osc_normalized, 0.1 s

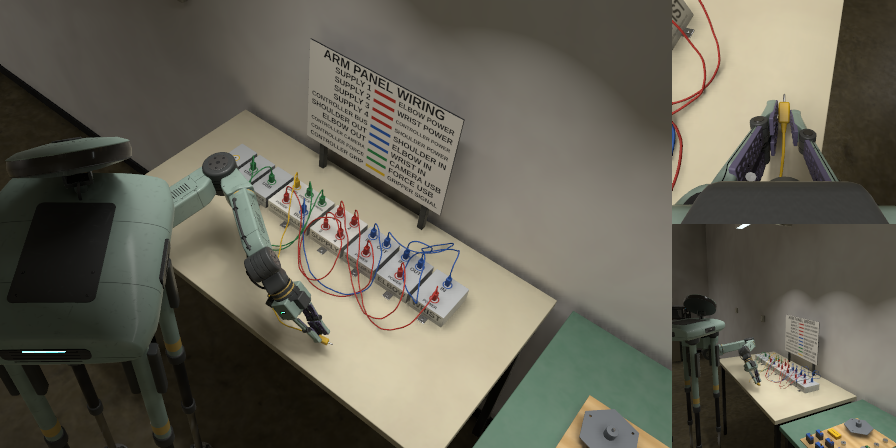R 38 -532 69, -31 -56 -76, -87 49 0, 15. Base. Camera -939 -448 1586, 66 -7 -74, -5 -100 6

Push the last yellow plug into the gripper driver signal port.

[0.123, 0.025, 0.109, 0.018, 0.027, 0.014, 1.00, 0.000, 0.000, 0.000]
